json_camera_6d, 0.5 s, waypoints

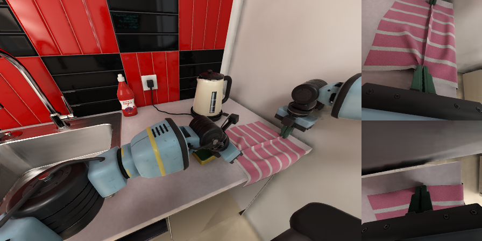R 461 64 537, 13 78 62, 41 53 -74, 2. L 202 120 454, 66 43 62, 35 55 -76, 2. Camera 1247, 0 -82 -58
{"right": {"position": [0.461, 0.064, 0.537], "rotation": [0.904, -0.347, 0.250, 0.409, 0.528, -0.745], "gripper": 0.002}, "left": {"position": [0.202, 0.120, 0.454], "rotation": [0.665, -0.718, -0.206, 0.354, 0.546, -0.759], "gripper": 0.002}}

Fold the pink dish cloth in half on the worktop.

{"right": {"position": [0.459, 0.051, 0.529], "rotation": [0.907, -0.341, 0.247, 0.401, 0.523, -0.752], "gripper": 0.000}, "left": {"position": [0.197, 0.105, 0.448], "rotation": [0.658, -0.721, -0.216, 0.354, 0.550, -0.756], "gripper": 0.001}}
